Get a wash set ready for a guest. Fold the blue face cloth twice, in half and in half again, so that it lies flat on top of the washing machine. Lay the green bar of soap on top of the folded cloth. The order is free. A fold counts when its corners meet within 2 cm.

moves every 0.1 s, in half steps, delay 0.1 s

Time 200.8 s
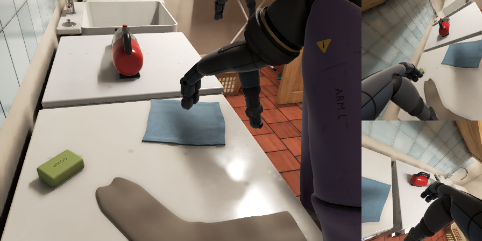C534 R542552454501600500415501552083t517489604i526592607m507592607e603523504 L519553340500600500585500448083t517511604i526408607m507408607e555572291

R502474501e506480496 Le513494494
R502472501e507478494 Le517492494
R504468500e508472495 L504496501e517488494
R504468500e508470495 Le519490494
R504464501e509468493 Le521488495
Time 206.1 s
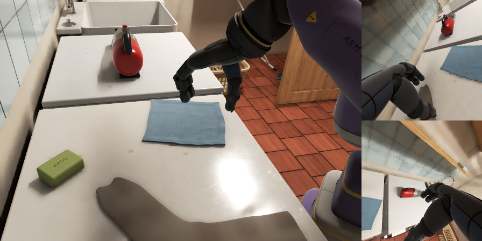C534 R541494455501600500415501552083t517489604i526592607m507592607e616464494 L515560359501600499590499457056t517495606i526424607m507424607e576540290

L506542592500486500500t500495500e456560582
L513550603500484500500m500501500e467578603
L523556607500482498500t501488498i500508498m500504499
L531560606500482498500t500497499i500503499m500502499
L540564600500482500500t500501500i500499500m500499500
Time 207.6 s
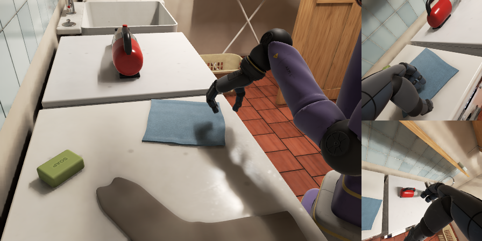C534 R541494455501600500415501552083t517489604i526592607m507592607e616464494 L535600417505600500600495496036t517486605i526434606m507434606e576573345

hold
hold
L504496498
L504494498
L502496498
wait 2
L502500500
L496516498500498500500
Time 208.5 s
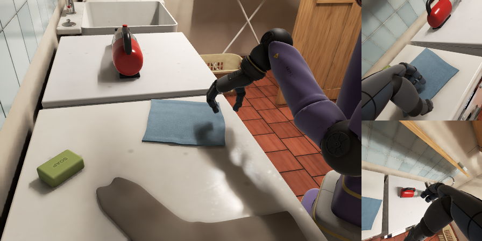C534 R541494455501600500415501552083t517489604i526592607m507592607e616464494 L535600417505600500600495496036t517486605i526434606m507434606e576573344

L494530494
L494532496
L498526498500500500500
L500516498
L502508500
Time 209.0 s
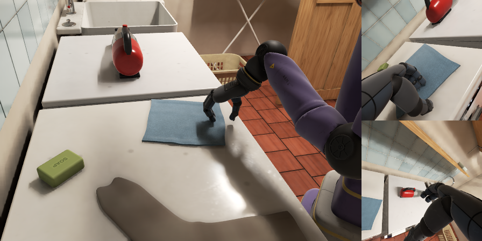C534 R541494455501600500415501552083t517489604i526592607m507592607e616464494 L533608416505600500600495496036t517486605i526434606m507434606e577573343

L502504500
L502504500
hold
hold
hold
L520500505500496498500
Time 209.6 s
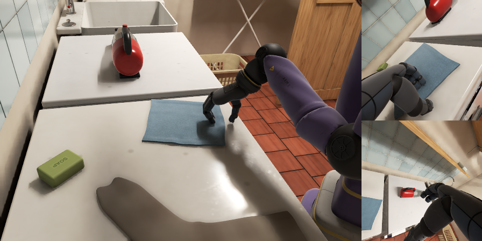C534 R542494455501600500415501552083t517489604i526592607m507592607e616464494 L533609416505600500600495497036t517486605i526434606m507434606e578574343

L544500512500488498500
L563502517500484498500
L569502517500484500500
L563504517498484510500
L553506514497486522500
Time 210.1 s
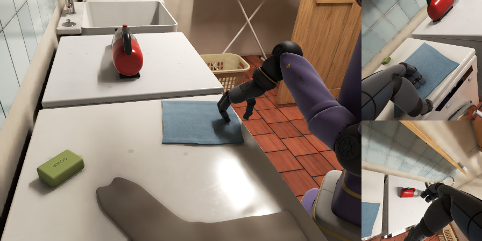C534 R542494455501600500415501552083t517489604i526592607m507592607e616464494 L545609420503600501600496508037t517486605i526433606m507433606e584576348

L544506510497490528500
L532506505497492530500
L520508503497496532500
L512506503494498534500
L506506500494500534500
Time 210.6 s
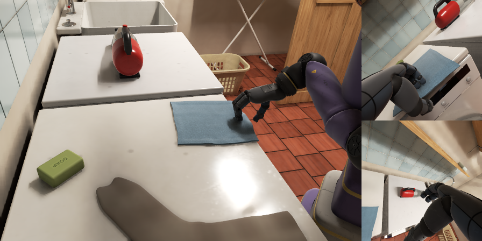C534 R542494455501600500415501552083t517489604i526592607m507592607e616464494 L552611422473596496595527514037t517486605i526433606m507433606e592578351

L504506500497500532500
L504504500497500524500i500501500m500501500
hold
hold
hold
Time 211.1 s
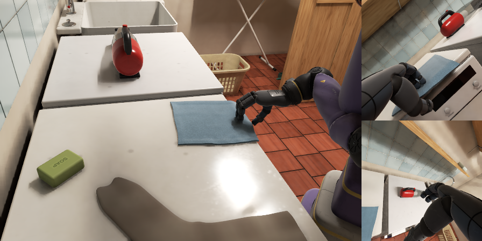C534 R541494455501600500415501552083t517489604i526592607m507592607e616464494 L552612422457590493589543513037t517486605i526434606m507434606e593579352

Lt500499500
L498498500t500495500i500503500m500502500
L496496498500500502500i500505500m500505500
L496496498t499500500i500501500m500501500
L496496498t500497500i500503500m500502500
L496496498t500496500i500505500m500505500
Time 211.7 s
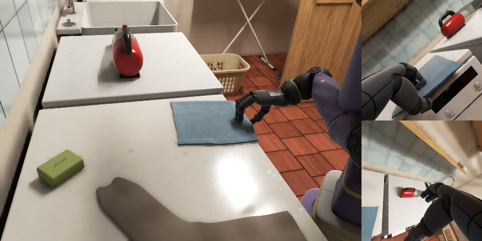C534 R542494455501600500415501552083t517489604i526592607m507592607e616464494 L552612422457590493589544513030t517483605i526436606m507436606e593579352

L496496498t500496500
L496496500t500496500i500505500m500505500
L496496500502500498500t500496500i500505500m500505500
L496496498502500492500t500496500i500505500m500505500
L496496498503500486500t500496500i500505500m500505500
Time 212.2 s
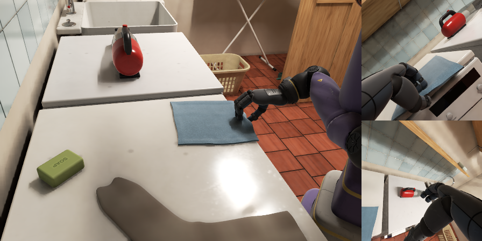C534 R542494455501600500415501552083t517489604i526592607m507592607e616464494 L550611422459591494590542514016t517476606i526444607m507444607e592578351

L494498498503500480500t500496500i500505500m500505500
L492498498503500476500t500496500i500505500m500505500
L494498498503502476500t500496500i500505500m500505500
L494500498503502478500t500496500i500505500m500505500
L498502498501500486500t500495500i500506500m500506500
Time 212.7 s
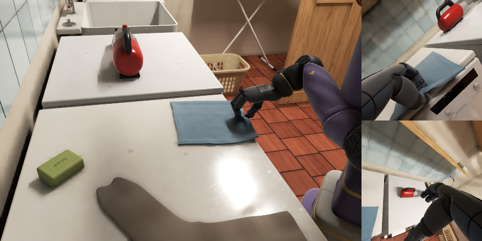C534 R542494455501600500415501552083t517489604i526592607m507592607e616464494 L548610421475597497596525514006t517472606i526449607m507449607e591578351

Lt500495500i500506500m500506500
Lt500493500i500502500m500501500
Lt500492499i500500499m500500499
Li500503499m500503499
Lt500493498i500506498m500505499
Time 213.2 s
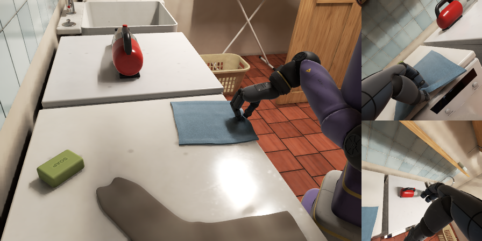C534 R542494455501600500415501552083t517489604i526592607m507592607e616464494 L548609422479598497597522515001t517468607i526451607m507451607e590578351

Lt501490496i500509497m500507498
L500496498500502496500t501487495i500510496m500507497
L492490498501506478500
L482482495504510460500
L468474495504508454500
L454470494504504454500
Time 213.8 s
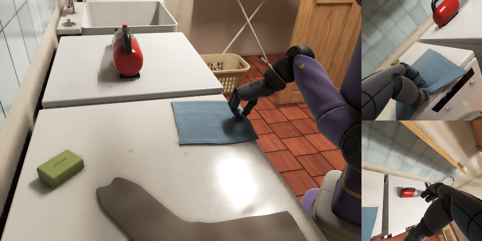C534 R541494455501600500415501552083t517489604i526592607m507592607e616464494 L545607421498600500599502510000t517468606i526454607m507454607e586577351

L442472493504500452500e441478521
L434474491504500454500e423468517
L426478489504500462500e427466517
L428484491503500470500e443470519
L458490494503500484500
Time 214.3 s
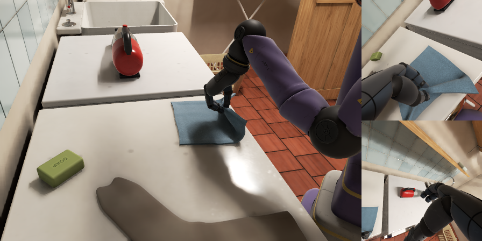C534 R541494455501600500415501552083t517489604i526592607m507592607e616464494 L529601419537593504592463510000t517469606i526454607m507454607e570570356

hold
L502498500500500500500
L504498500
hold
hold
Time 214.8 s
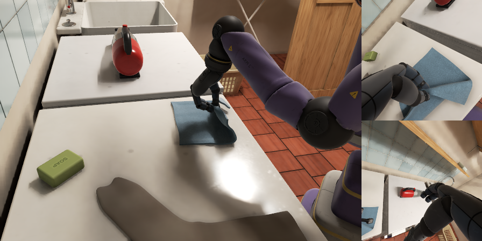C534 R542494455501600500415501552083t517489604i526592607m507592607e616464494 L525600418542591504590458509000t517469606i526454607m507454607e569569356

hold
hold
hold
hold
hold
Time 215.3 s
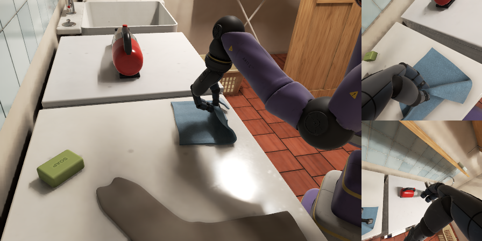C534 R541494455501600500415501552083t517489604i526592607m507592607e616464494 L526600418541591504590458509000t517469606i526454607m507454607e569569356

hold
hold
hold
hold
hold
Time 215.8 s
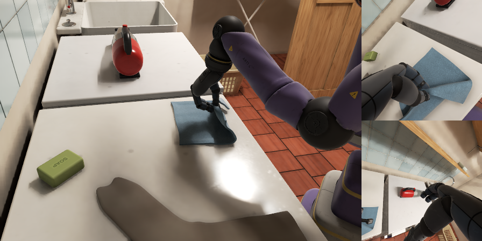C534 R541494455501600500415501552083t517489604i526592607m507592607e616464494 L526600418541591504590458509000t517469606i526454607m507454607e569569356

hold
hold
hold
hold
hold
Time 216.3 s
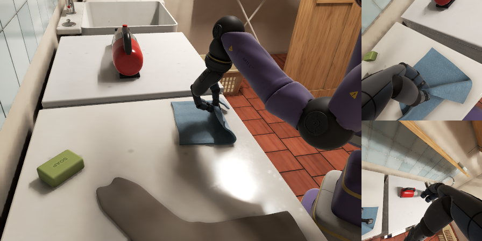C534 R541494455501600500415501552083t517489604i526592607m507592607e616464494 L526600418541591504590458509000t517469606i526454607m507454607e569569356

hold
L468498499
L434502499500500502500
L422504498
L430506499
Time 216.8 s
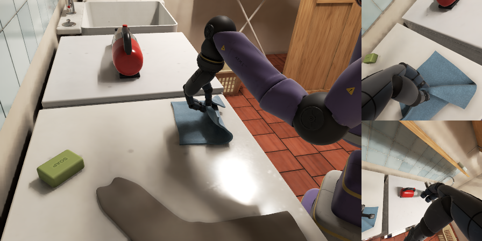C534 R541494455501600500415501552083t517489604i526592607m507592607e616464494 L516601418541591504591459510000t517469606i526454607m507454607e563565359

L442508497
L454512498500500502500
L468514499
L482512499
L494506500
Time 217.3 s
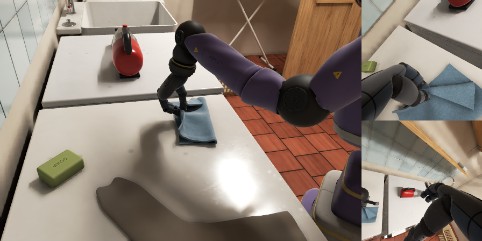C534 R541494455501600500415501552083t517489604i526592607m507592607e616464494 L503604418541591504591459510000t517469606i526454607m507454607e558561362

L500500500
hold
hold
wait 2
L510486496500496492500
L520476493501492484500
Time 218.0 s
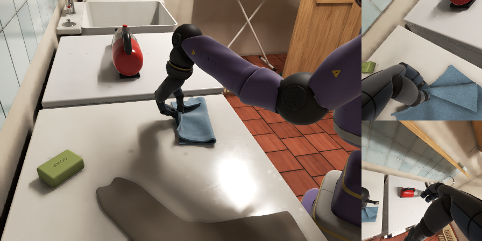C534 R541494455501600500415501552083t517489604i526592607m507592607e616464494 L502605418540591504591459510000t517469606i526454607m507454607e558561362

L522476493503488482500
L520484493503486482500
L508500492503490484500
L492512494503494486500
L486514497
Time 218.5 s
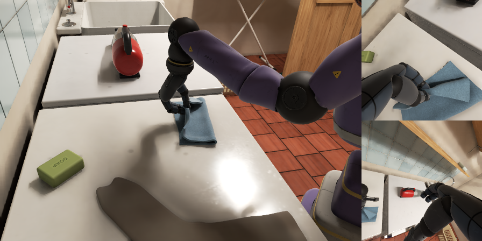C534 R541494455501600500415501552083t517489604i526592607m507592607e616464494 L506602416553584511583446517000t517469606i526454607m507454607e558560363

L486510499
L494506500500500500500
hold
hold
L502496500
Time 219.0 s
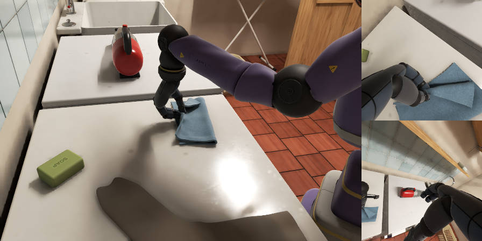C534 R541494455501600500415501552083t517489604i526592607m507592607e616464494 L504605416556582512580443518000t517469606i526454606m507454606e556558365

hold
L500496500t501493497i500501498m500499499
Lt500505499i500490500m500489500
L498496500t500513499i500483500m500483500
L494496498t500515499i500484500m500484500
L490492498500500504500t500511500i500491500m500491500
L488488497500500508500t500505500
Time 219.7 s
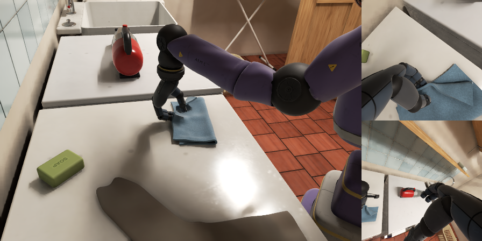C534 R541494455501600500415501552083t517489604i526592607m507592607e616464494 L503605416556582512580443518024t517479605i526439606m507439606e556558365

L488482497497500514500
L488478497495498516500
L496484500498500510500
L500492500500500504500
hold
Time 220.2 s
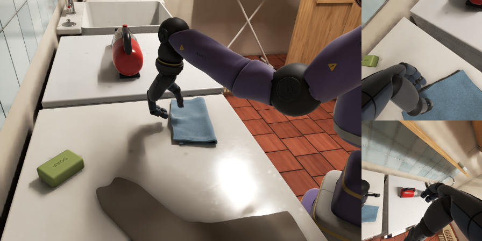C534 R541494455501600500415501552083t517489604i526592607m507592607e616464494 L499601415547587510585451519032t517484605i526436606m507436606e555558364

hold
L508492494500514504500t500505500i500495500m500495500
L513486489500532510500
L519482483499546514500
L523482479501556518500
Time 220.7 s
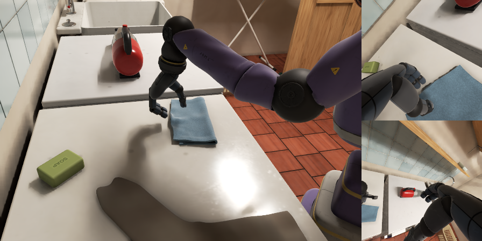C534 R541494455501600500415501552083t517489604i526592607m507592607e616464494 L501599413543590501590457501041t517488605i526432606m507432606e556560359

L525484475503562518500
L525486471503564518500e505506430
L527490471507564518500e505502426
L527492471509562516500
L527496469511562515500
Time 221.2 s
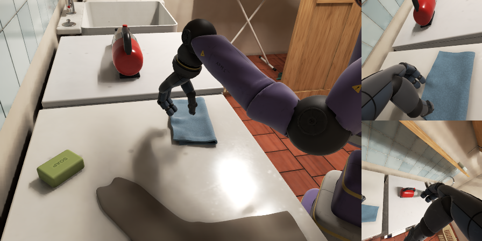C534 R541494455501600500415501552083t517489604i526592607m507592607e616464494 L507597405522596486581474447041t517488605i526431606m507431606e559562340

L525498469513562515500
L525502469515562513500
L525504469516562511500
L525506469518562509500
L525508469518562507500
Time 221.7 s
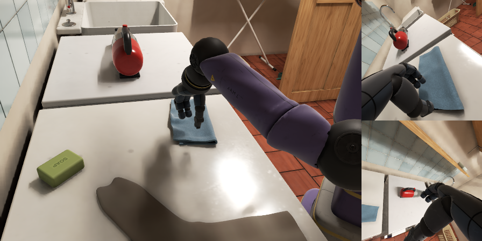C534 R541494454501600500415501552083t517489604i526592607m507592607e616464494 L512598398505599490545489411041t517489605i526431606m507431606e562559324

L519508475516552505500
L515506481512538505500
L508502490506520502500
L504498496
L504496502500502500500
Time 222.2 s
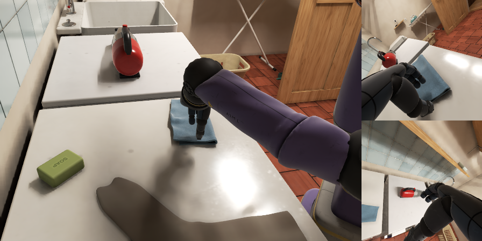C534 R541494454501600500415501552083t517489604i526592607m507592607e616464494 L515600393500600500512500401042t517489605i526431606m507431606e563556315

hold
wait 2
L502498500
L502508496
L500526492
L500536490498498498500
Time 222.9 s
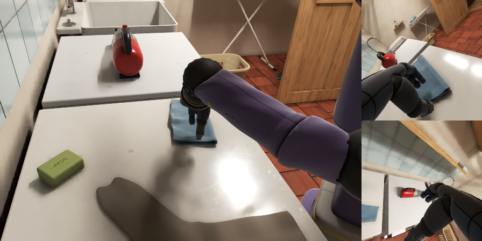C534 R541494455501600500415501552083t517489604i526592607m507592607e616464494 L515601393500600500511500401042t517489605i526431606m507431606e564556315

L500534494
L500524498500500500500
L502514500
L502508500
hold
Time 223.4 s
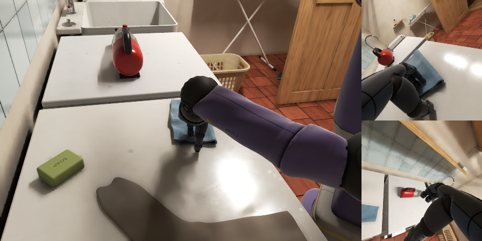C534 R542494455501600500415501552083t517489604i526592607m507592607e616464494 L514608392501600500512500401041t517489605i526432606m507432606e565558316

L502504498
Li500498501m500498501
hold
hold
Li500498501m500498501
L514504501496492500500
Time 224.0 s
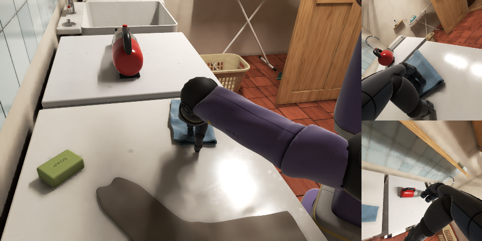C534 R541494455501600500415501552083t517489604i526592607m507592607e616465494 L514608392500600501511501401041t517489605i526432606m507432606e565558316

L532502503496478500500i500497501m500497501
L546502508496466500500
L552502510496462500500
L551502514498464498500i500499500m500499500
L549502516498464498500
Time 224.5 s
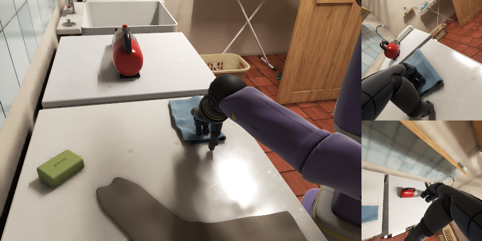C534 R542494454501600500415501552083t517489604i526592607m507592607e616464494 L524608394500600500538500407044t517489605i526429607m507429607e573561313

L547502520498464500500
L547502524498462500500i500501500m500501500
L545502526498462498500
L543500528498462498500i500501500m500501500
L541500530498464498500i500501500m500501500
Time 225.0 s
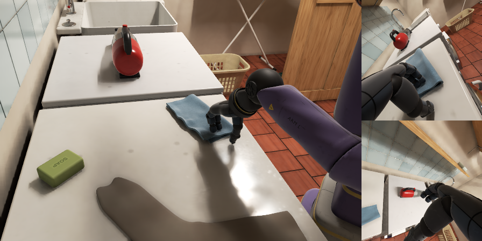C534 R541494455501600500415501552083t517489604i526592607m507592607e616464494 L534608400500600499564499423043t517489605i526430607m507430607e584569317

L539502532498464500500i500501500m500501500
L536502536500462500500i500501500m500501500
L534500538500462498500
L532500540498462498500
L530502539498464498500
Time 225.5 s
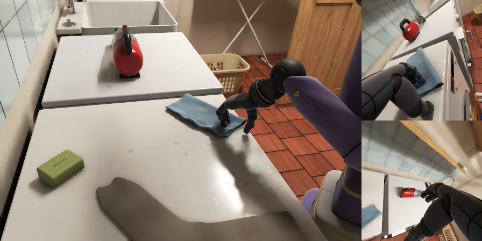C534 R541494455501600500415501552083t517489604i526592607m507592607e616464494 L543608410501600500588499452042t517489605i526431606m507431606e601579335

L526502541500464500500
L524502541500464504500
L522502541502464508500
L520504539503466512500
L516506537503468516500e524498545
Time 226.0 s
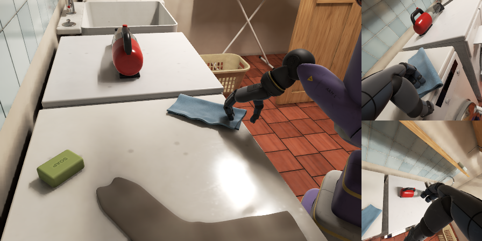C534 R542494455501600500415501552083t517489604i526592607m507592607e616465494 L548609421495600501598505482042t517489605i526431606m507431606e612580352

L514506537501470520500e501498532
L502498500500500500500e498500502
hold
L497498486
hold
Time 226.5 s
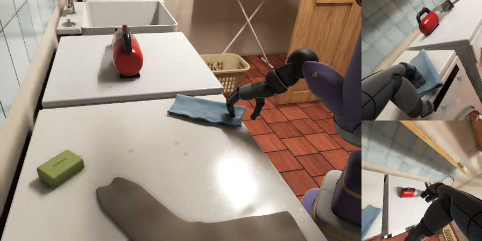C534 R541494455501600500415501552083t517489604i526592607m507592607e616465494 L549609423491600501599509487042t517489605i526431607m507431607e613580354

hold
hold
Le486500495
L502498500e465502484
Le449502478
L502500500e445500477
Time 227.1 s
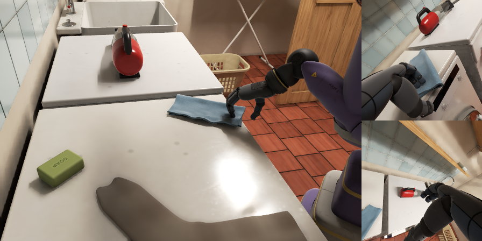C534 R542494455501600500415501552083t517489604i526592607m507592607e616465494 L549609423491600501599509488042t517489605i526431607m507431607e607580351

L504500500e447496482
L506502510500488504500i500499500m500499500e462496504
L509504522502476508500e479498531
L511504531501470512500e490498546
L509506528499470516500e502496552
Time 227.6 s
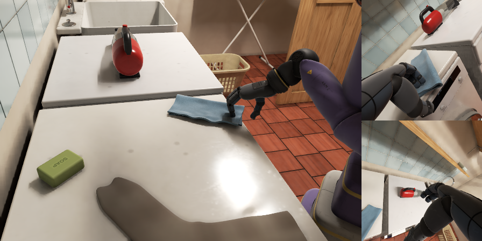C534 R541494455501600500415501552083t517489604i526592607m507592607e616465494 L549610425487599500599513496043t517489605i526430606m507430606e599580351

L509508526499470520500i500501500m500501500e510496554
L509508522497472524500e504494550
L509508518495478526500e490492544
L507510514495484528500m500502500e482490535
L506510508495492528500i500502500e479492523
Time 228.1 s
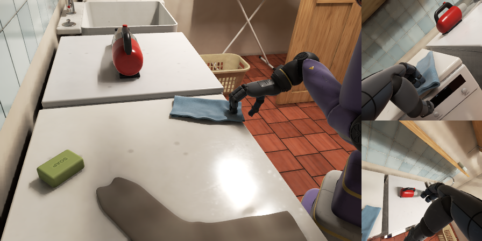C534 R542494455501600500415501552083t517489604i526592607m507592607e616464494 L550612431466594492591535522044t517489605i526430606m507430606e597578365

L504510502495498526500e485494515
L502506500495500516500
Li500502500m500502500
hold
Lm500502500
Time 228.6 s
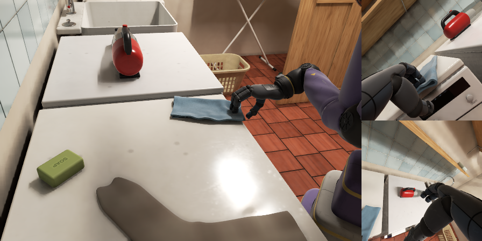C534 R542494455501600500415501552083t517489604i526592607m507592607e616464494 L550613432451586487584550522043t517489605i526430606m507430606e595577367

Li500502500
L502494498500504498500
L500488498500510498500
L496488496500520498500
L492490492500530500500
L490496492500534500500i500499500m500499500
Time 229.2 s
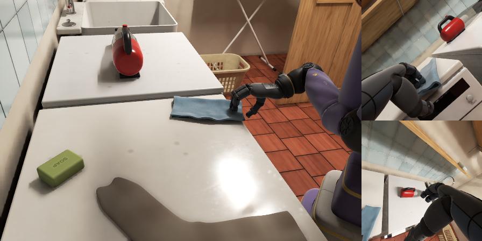C534 R542494455501600500415501552083t517489604i526592607m507592607e616464494 L549611431451587494586549510041t517489605i526432606m507432606e593578360

L490502494500532500500
L494508496502522500500
L498512498502510500500
L506510500
L512506499
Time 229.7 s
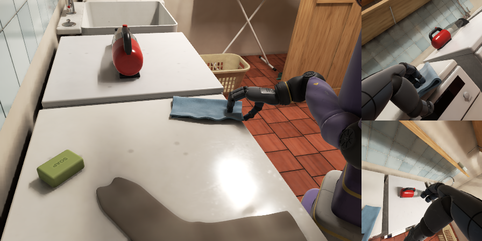C534 R542494455501600500415501552083t517489604i526592607m507592607e616464494 L547613430451587503587550496043t517489605i526431606m507431606e589578353

L516504499
L518504499
L514504499i500503500m500503500
hold
Li500504500m500504500
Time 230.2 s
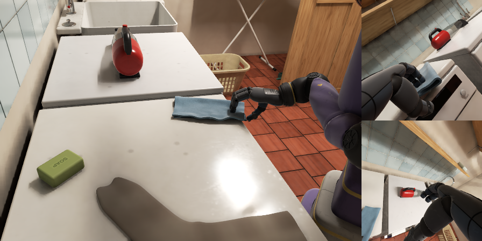C534 R542494455501600500415501552083t517489604i526592607m507592607e616464494 L550613430450587503587550496045t517489605i526429607m507429607e591578353

hold
Lt500497500i500506500m500502500
L502500498i500503500
L500500498498500498500t500497500i500504500m500501500
L498498498t500496500i500505500m500500499
L496498498t500496500i500505500m500499500
L496498498i500505500m500499500
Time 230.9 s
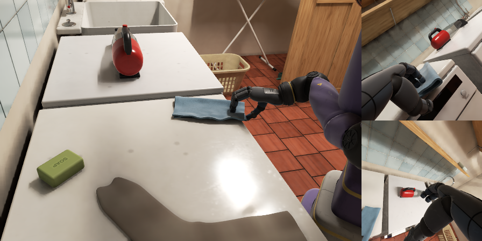C534 R542494455501600500415501552083t517489604i526592607m507592607e616464494 L550612430451587502587549496039t517485605i526430606m507430606e590578353

L496498500t500497500i500509500
L494496500t500497500i500511500
L494496500t499500500i500501500m500501500
L496496498t500496499i500504499m500502499
L496496498500498498500t500493500i500509500m500509500
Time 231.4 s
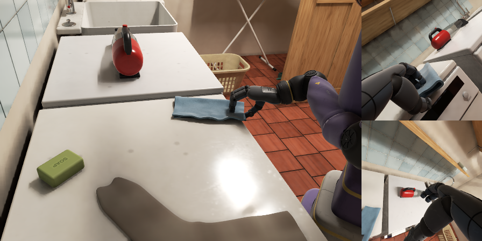C534 R542494455501600500415501552083t517489604i526592607m507592607e616464494 L548612430451587502587549496032t517482605i526434606m507434606e590578353

L494496500499498488500t500492500i500512500m500512500
L494496500499500478500i500511500m500511500
L494498500497502472500t500501500i500501500m500501500
L494500498497502472500t500496499i500504498m500502499
L494500498497500472500t501492498i500506498m500503499
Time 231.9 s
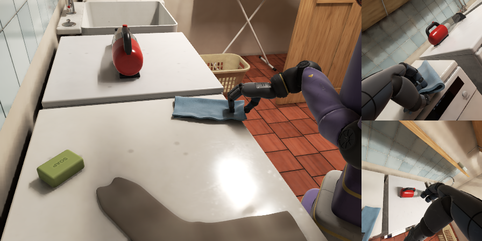C534 R542494455501600500415501552083t517489604i526592607m507592607e616464494 L546610431465594501593535496017t517475605i526442606m507442606e588577353

L492500500497500472500t501491498i500507498m500504499
L496502500499500480500
L502504498t500496499
Li500504499m500501500
hold
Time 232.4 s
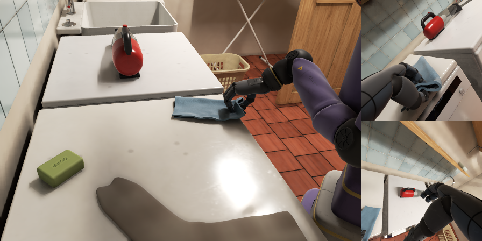C534 R542494455501600500415501552083t517489604i526592607m507592607e616464494 L545610431479598501598521496004t518466603i526446605m507446605e587577354

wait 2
L494484500497500480500
L486470499496500460500
L472464501496500454500t500497499i500504499m500501500
L462462500498502454500e454480534
L450462502498502454500e431468531
